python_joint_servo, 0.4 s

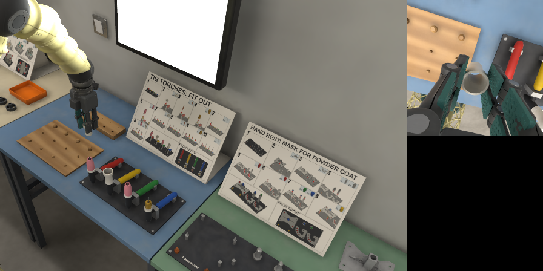R joints 150 13 19 116 -31 -42 34, 651 -146 182, 0 1 -100, 0 -100 -1, 29. Torso joints 624. Base. Camera 21 -1010 1026, 66 39 -64, 57 -81 10
arm.servo_j([2.621, 0.229, 0.328, 2.026, -0.532, -0.739, 0.595])
arm.gripper.move(0.029)
torso.move(0.624)
base.move(0.000, 0.000, 0.000)

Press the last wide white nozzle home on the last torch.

arm.servo_j([2.712, 0.343, 0.228, 2.068, -0.581, -0.793, 0.509])
arm.gripper.move(0.000)
torso.move(0.623)
base.move(0.000, 0.000, -0.001)
